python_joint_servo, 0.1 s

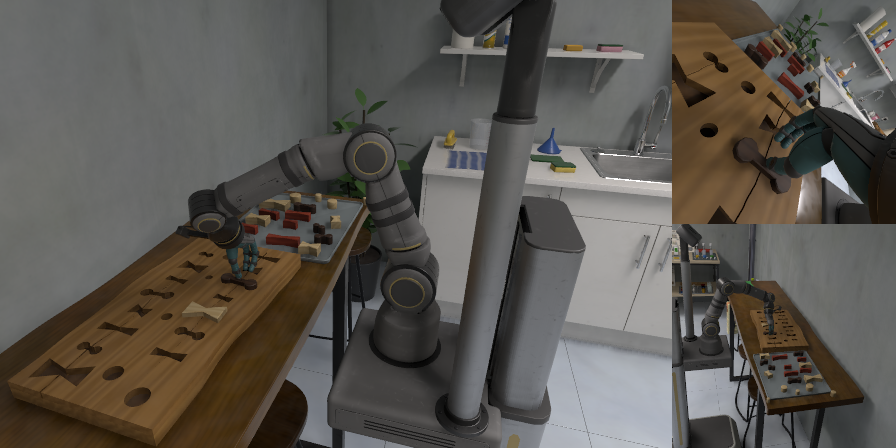R joints 0 13 16 105 -37 82 126, 426 -12 59, 0 0 -100, -15 -99 -1, 23, tips 12 22 105, 20 57 105, 5 57 106. Torso joints 590. Base. Camera 1 746 580, 24 -87 -43, -96 -27 1
arm.servo_j([0.004, 0.226, 0.278, 1.828, -0.642, 1.436, 2.204])
arm.gripper.move(0.023)
arm.move_thumb(0.012, 0.022, 0.105)
arm.move_index(0.020, 0.057, 0.105)
arm.move_middle(0.005, 0.057, 0.106)
torso.move(0.590)
base.move(0.000, 0.000, 0.000)

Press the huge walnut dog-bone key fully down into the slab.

arm.servo_j([0.019, 0.216, 0.266, 1.790, -0.650, 1.462, 2.146])
arm.gripper.move(0.026)
arm.move_thumb(0.012, 0.020, 0.105)
arm.move_index(0.020, 0.059, 0.105)
arm.move_middle(0.005, 0.059, 0.106)
